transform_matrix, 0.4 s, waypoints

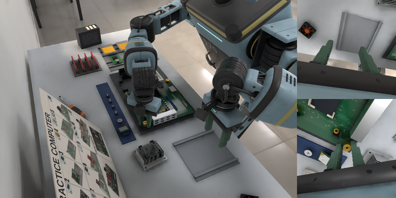R 507 135 44, 1 0 -100, -67 74 0, 21. L 383 374 172, 0 0 -100, 1 -100 0, 60. Base. Camera 739 734 732, -29 -69 -66, -92 40 -2
right matrix: -0.740 -0.673 0.005 0.507 -0.673 0.740 0.000 0.135 -0.004 -0.003 -1.000 0.044; gripper: 0.021
left matrix: 1.000 0.006 0.003 0.383 0.006 -1.000 -0.001 0.374 0.003 0.001 -1.000 0.172; gripper: 0.060
base: 0.000 0.000 0.000

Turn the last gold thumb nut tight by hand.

right matrix: -0.786 -0.618 0.006 0.507 -0.618 0.786 -0.001 0.135 -0.004 -0.004 -1.000 0.044; gripper: 0.013
